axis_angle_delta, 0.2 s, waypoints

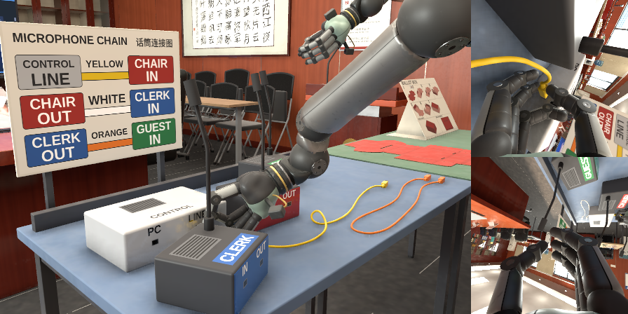R 692 -109 1157, 66 45 -60, -69 68 -25, 4, tips 0 -12 145, 23 10 147, 0 10 147, -23 10 147. L 688 470 833, 65 57 -50, 31 40 86, 7, tips 0 3 140, 23 -26 146, 0 -21 150, -23 20 112. Base. Camera 305 1112 1135, 44 -87 -22, -89 -45 0

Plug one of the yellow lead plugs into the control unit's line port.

right position: 0.0 0.0 0.0; thumb: 0.0 0.0 0.0; index: 0.0 0.0 0.0; middle: 0.0 0.0 0.0; ring: 0.0 0.0 0.0
left position: 0.1 -0.1 0.0; rotation: 0.37 -0.93 -0.04 0.4; gripper: 0.0; thumb: 0.0 -0.5 -0.3; index: 0.0 0.0 0.0; middle: 0.0 1.1 -0.4; ring: 0.0 0.0 0.1
base: 0.0 0.0 0.0
